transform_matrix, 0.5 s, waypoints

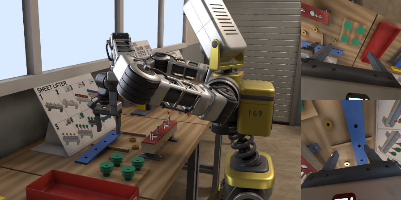R 493 6 87, -2 -8 -100, 99 -11 -1, 78. L 368 200 248, 0 0 -100, 0 100 0, 110. Base. Camera -4 1193 526, 25 -94 -24, -96 -27 2
right matrix: 0.106 0.994 -0.019 0.493 0.991 -0.108 -0.082 0.006 -0.084 -0.010 -0.996 0.087; gripper: 0.078
left matrix: -1.000 -0.001 0.000 0.368 -0.001 1.000 0.000 0.200 0.000 0.000 -1.000 0.248; gripper: 0.110
base: 0.000 0.000 0.000

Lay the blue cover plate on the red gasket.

right matrix: 0.106 0.994 -0.010 0.524 0.990 -0.107 -0.089 0.018 -0.089 -0.001 -0.996 0.047
